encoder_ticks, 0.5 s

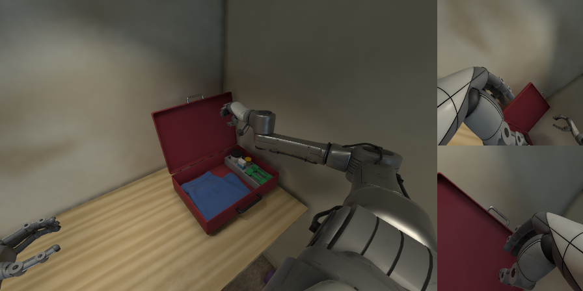R joints 5 75 -15 96 -6 -20 79, 677 -598 1196, 66 -14 -74, 74 -5 67, 30, tips 15 28 134, 25 74 135, 6 74 135, -11 74 132. L joints 36 66 -60 126 104 13 48, 556 89 1169, -7 -100 0, -100 7 -3, 59, tips 12 -13 134, 25 -88 136, 7 -88 135, -11 -89 132. Torso joints 883. Base. Head -41 36. Camera 121 -59 1598, 61 -54 -58, -66 -75 0
2104,2898,1883,3145,1978,1823,2945,30,15,28,134,25,74,135,6,74,135,-11,74,132,2460,2801,1369,3482,3229,2192,2591,59,12,-13,134,25,-88,136,7,-88,135,-11,-89,132,883,0,0,2048,1578,2452

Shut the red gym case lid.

2335,2991,1677,3133,2162,1782,2915,30,15,28,134,25,74,136,6,74,135,-11,74,132,2458,2799,1370,3481,3225,2192,2593,59,13,-13,134,25,-88,136,7,-89,135,-11,-89,132,884,0,0,2048,1579,2452
